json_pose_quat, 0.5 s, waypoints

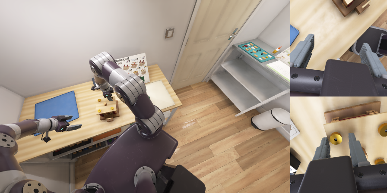R 486 -232 146, 0 0 -100, -76 64 0, 40. L 492 61 209, 2 -48 -88, -100 -4 0, 94. Base. Head -52 59. Camera -14 -55 891, 32 -41 -85, -79 -61 0
{"right": {"position": [0.486, -0.232, 0.146], "rotation": [0.002, 0.422, -0.907, -0.001], "gripper": 0.040}, "left": {"position": [0.492, 0.061, 0.209], "rotation": [0.172, 0.698, -0.673, 0.177], "gripper": 0.094}, "base": [0.000, 0.000, 0.000], "head": [-0.915, 1.021]}

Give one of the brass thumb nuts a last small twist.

{"right": {"position": [0.424, -0.185, 0.156], "rotation": [0.000, 0.776, -0.630, -0.002]}, "left": {"position": [0.491, 0.061, 0.209], "rotation": [0.171, 0.698, -0.673, 0.177]}, "base": [0.000, 0.000, 0.001]}
